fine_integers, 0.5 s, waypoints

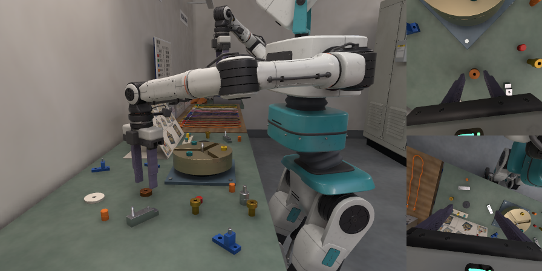R 253 -360 1144, 0 0 -100, 0 100 0, 128. L 576 100 863, -1 0 -100, -66 75 0, 56. Base. Camera 509 881 1192, -13 -96 -24, -99 14 -1
25281,-36039,114380,-20,31409,-2,12800,57644,9975,86283,11053,-29339,22,5620,0,0,0

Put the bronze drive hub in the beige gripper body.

25278,-36049,114375,-18,31414,1,12800,57826,10219,84110,11230,-29336,-46,5620,2,2,4
